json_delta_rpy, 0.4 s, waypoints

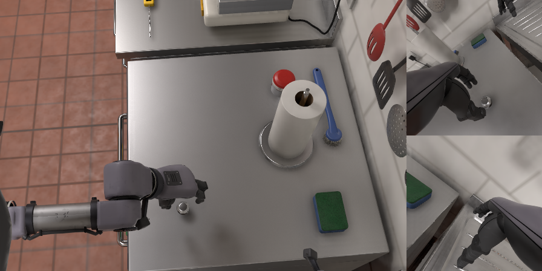R 621 45 984, 0 0 -100, 100 0 0, 96, tips 15 -12 123, 26 105 124, 5 106 125, -16 106 122, -40 102 103. L 285 277 995, 0 0 -100, -98 -22 0, 57, tips 15 -11 124, 24 -83 126, 5 -83 125, -11 -40 66, -27 -38 59. Camera 315 -24 1983, 3 43 -90, 100 -8 -1

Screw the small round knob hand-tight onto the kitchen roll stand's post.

{"right": {"position": {"x": -0.1, "y": -0.2, "z": -0.1}}, "left": {"position": {"x": -0.2, "y": -2.0, "z": -14.0}, "rotation": {"roll": 0.0, "pitch": 0.0, "yaw": -0.1}, "thumb": {"thumb_x": -0.1, "thumb_y": -0.9, "thumb_z": 0.0}, "index": {"index_x": -0.2, "index_y": -0.2, "index_z": 0.0}, "middle": {"middle_x": 0.0, "middle_y": 1.0, "middle_z": 0.0}, "ring": {"ring_x": 0.1, "ring_y": 0.0, "ring_z": 0.2}, "little": {"little_x": 0.1, "little_y": 0.0, "little_z": -0.6}}}
